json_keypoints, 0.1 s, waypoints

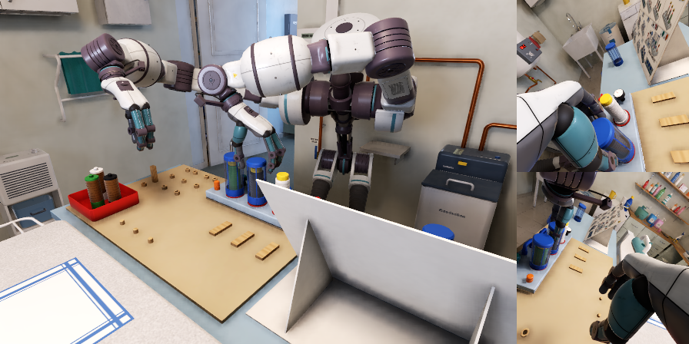R 790 -435 232, 0 0 -100, 47 88 0, 55, tips 21 21 153, 30 96 155, 6 95 155. L 685 -136 159, 1 0 -100, 6 -100 0, 64, tips 22 -16 153, 30 -100 155, 6 -100 154. Base. Camera 1444 192 479, -85 -36 -38, -38 92 -2
{"right": {"points": [790.2, -435.5, 351.8, 772.8, -467.9, 231.7, 808.1, -402.2, 232.0], "thumb": [21.2, 20.6, 153.1], "index": [30.3, 95.8, 154.7], "middle": [6.0, 95.4, 154.6]}, "left": {"points": [684.5, -136.6, 279.1, 687.8, -178.1, 159.0, 682.5, -94.6, 159.1], "thumb": [21.6, -15.8, 153.5], "index": [30.1, -99.9, 155.0], "middle": [5.8, -99.7, 154.4]}, "base": [0.0, 0.0, 0.000]}

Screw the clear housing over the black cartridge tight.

{"right": {"points": [790.3, -434.3, 351.1, 772.6, -467.1, 231.0, 808.4, -401.5, 231.1], "thumb": [21.3, 19.7, 153.1], "middle": [6.0, 94.9, 154.6]}, "left": {"points": [685.1, -136.5, 278.5, 687.3, -173.2, 158.5, 683.4, -99.5, 158.5], "thumb": [21.6, -20.8, 153.5], "index": [30.1, -94.9, 155.0], "middle": [5.8, -94.7, 154.4]}, "base": [0.5, -0.4, 0.000]}
